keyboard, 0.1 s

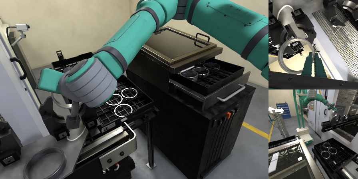R -278 249 434, -68 38 62, -69 -61 -39, 8. Camera 1429, -5 54 84, 100 9 0

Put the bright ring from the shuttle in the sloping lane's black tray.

> d20 r4 w8 k3 e2 x8
